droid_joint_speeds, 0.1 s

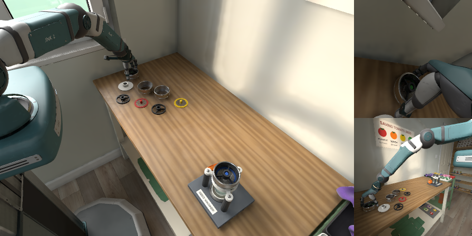R joints -55 90 46 7 0, 468 601 30, 0 0 -100, 58 82 0, 96, tips 15 -11 123, 21 104 125, 4 105 125. Torso joints 823. Camera 259 -436 718, 30 62 -72, 90 -43 0

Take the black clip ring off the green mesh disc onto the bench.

[0.01, -0.15, 0.18, -0.04, 0.20, 0.00, 0.000, 0.000, 0.000, 0.000, 0.000, 0.000, 0.000, 0.000, 0.000, -0.001]
